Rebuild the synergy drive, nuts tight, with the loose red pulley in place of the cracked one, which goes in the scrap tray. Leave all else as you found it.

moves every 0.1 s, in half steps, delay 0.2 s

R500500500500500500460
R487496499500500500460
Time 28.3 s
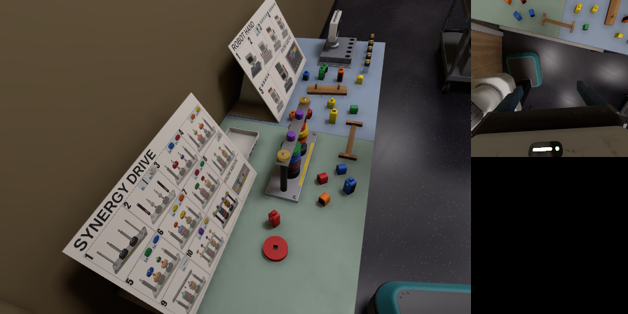C547 R611574385500600501509499600110e639498298

R467492497500502500460
R436490493500504500500
R411494492500504500500
R394498490500506500500
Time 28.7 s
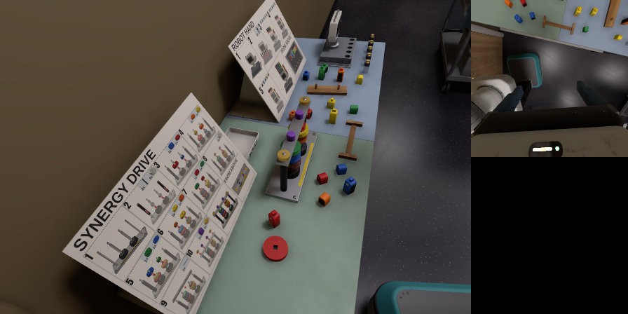C547 R605573384500600501510499599110e638498299

R388502489500508500460
R386504488500508500460
R386506488499508502460
R386508488499510502461
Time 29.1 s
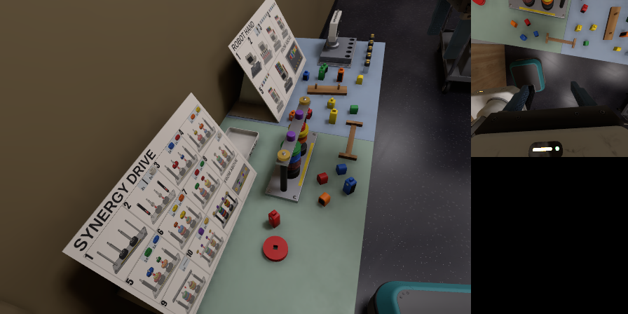C547 R584573383501600501515499599077e632499305

R386512488499510502500
R386516488500510500500
R388520489500510500500
R390524488499510502500
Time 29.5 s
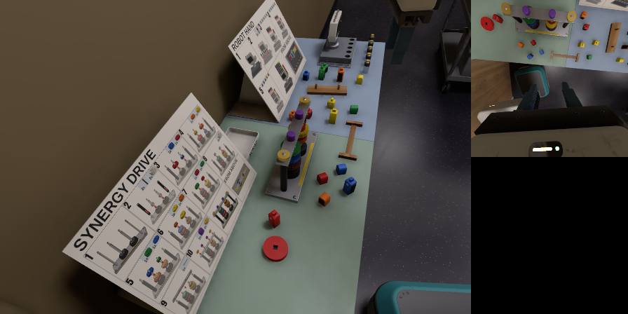C547 R561575381500600500521499598041e621502313

R392528489499510502500
R394536490499510502500
R396546490500510500500
R402558491500510500500
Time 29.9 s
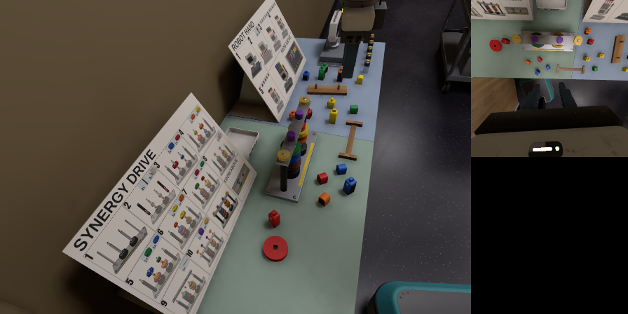C547 R539581379501600500528500596038e608508319

R413568491501508503500
R428582492501508503500
R447592493499506502500
R465590497500506500500
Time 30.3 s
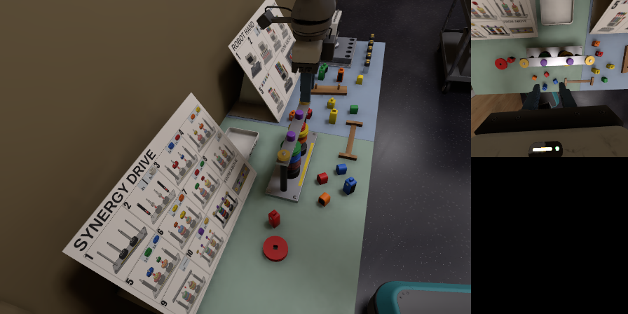C547 R521594377500600500534500594038e594516324

R484574498
R496546499
hold
hold
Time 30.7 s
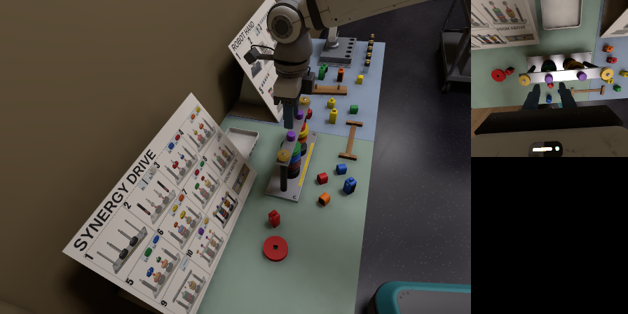C547 R516609377501600500537500593038e588521327

hold
hold
R500504500
R500516500499502502500
R501532498501502503500
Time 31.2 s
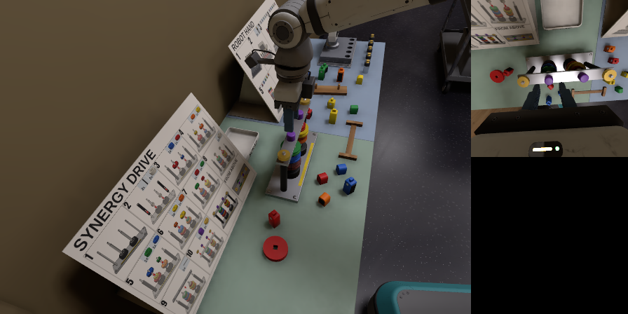C547 R516609377500600500537500593038e588521327

R501544498
R499546497
R500538500
R500528500
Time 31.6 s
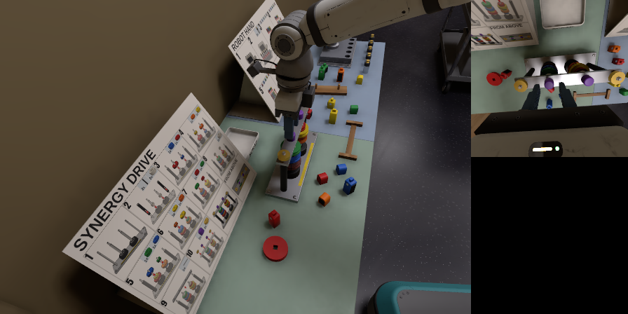C547 R516617377499600501538500593038e587523328

R500514500
R500506500
hold
R502498501499500502462
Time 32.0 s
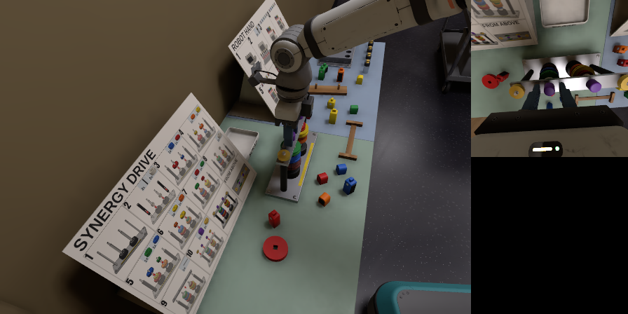C547 R516621377499600501538500593038e586524328

R500498500
hold
hold
hold
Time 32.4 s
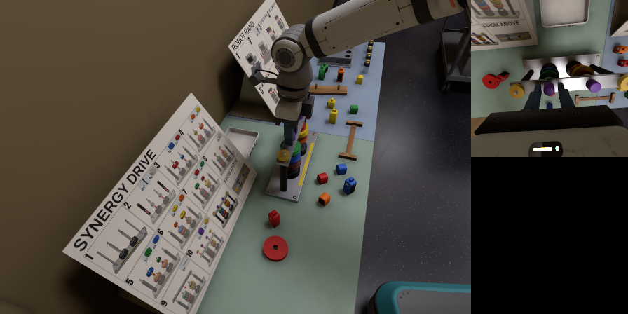C547 R516621377498600500538500593024e586524328

hold
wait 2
R504480501
R511464504
R542460513
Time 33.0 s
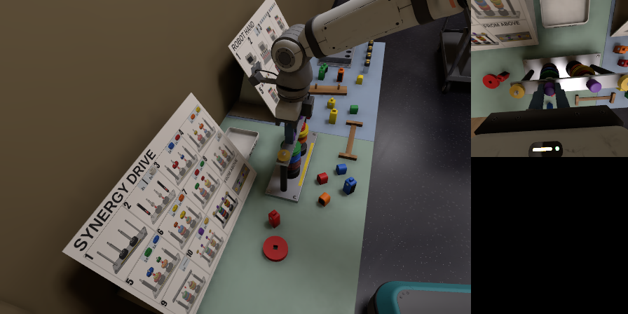C547 R516620377499600500538500593021e586524328

R575484522
R593518527
R593550525
R577580523
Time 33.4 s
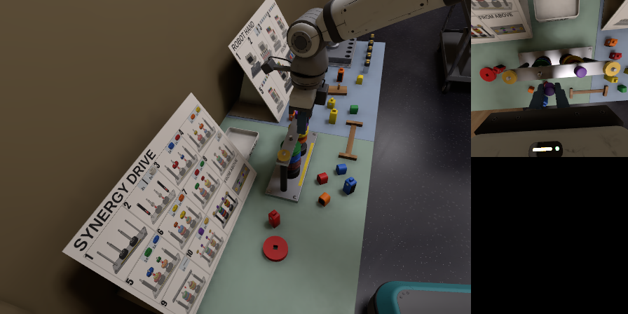C547 R529617380498600500538500593021e594518328

R558600517
R537612511
R524614505
R513606501
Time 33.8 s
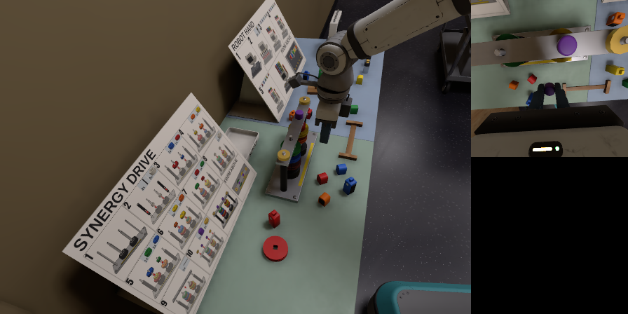C547 R541635384498600500538500593021e595520333

R506592500
R502568501
R502544501500500500517
R500520500
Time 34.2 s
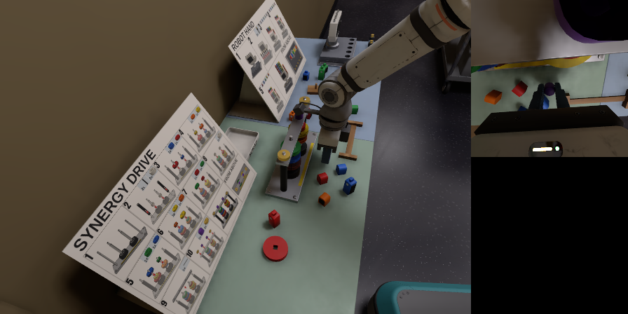C547 R543654384499600500538500593021e589529340

hold
hold
hold
hold
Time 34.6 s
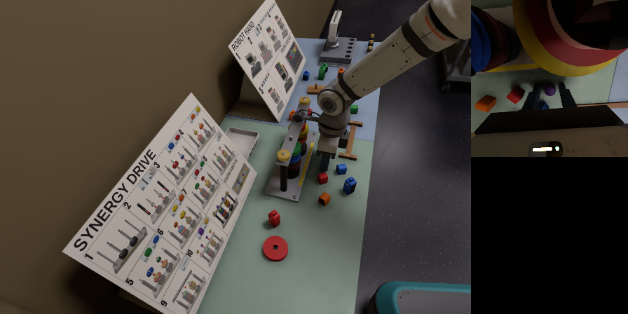C547 R543657384499600500538500593038e588530341

R501480503
R501454503
R499422502
R497400501
R491388505
